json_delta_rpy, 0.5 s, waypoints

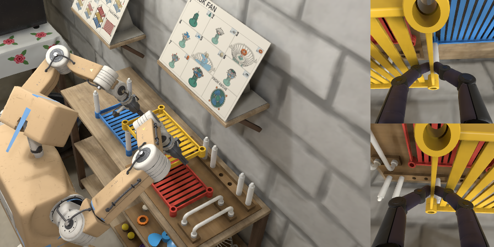R 535 -120 204, 50 -1 -87, 0 100 -1, 0, tips 0 -8 145, 0 8 146. L 535 180 204, 50 -1 -86, 0 100 0, 0, tips 0 7 145, 0 -8 146. Base. Camera -203 -1094 1528, 44 58 -68, 82 -57 4

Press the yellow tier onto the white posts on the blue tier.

{"right": {"position": {"x": 1.5, "y": 17.0, "z": 13.0}, "rotation": {"roll": 0.0, "pitch": 0.1, "yaw": 0.3}, "thumb": {"thumb_x": 0.0, "thumb_y": 30.7, "thumb_z": -20.4}, "index": {"index_x": 0.0, "index_y": -40.6, "index_z": -31.4}}, "left": {"position": {"x": 0.4, "y": 15.2, "z": 11.9}, "rotation": {"roll": 0.2, "pitch": 0.4, "yaw": 0.5}, "thumb": {"thumb_x": 0.0, "thumb_y": -28.8, "thumb_z": -19.9}, "index": {"index_x": 0.0, "index_y": 41.3, "index_z": -32.2}}, "base": {"forward": 0.0, "left": -0.1, "turn_left": 0.0}}
